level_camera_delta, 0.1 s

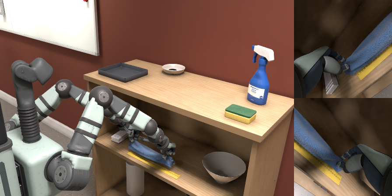R 100 791 1145, 3 100 5, 65 -5 75, 0, tips 14 32 103, 15 46 104, 6 38 53, -8 36 47. L -61 793 1293, 2 100 4, -66 4 -75, 0, tips 13 -32 103, 14 -45 104, 6 -38 53, -8 -36 47. Camera 1361, 0 39 92, 100 -1 0

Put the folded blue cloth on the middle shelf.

R527510531500500500500t500512496i501489495m500500500r500499500 L528511531500500500501t501487495i502511495m500500500r500501501
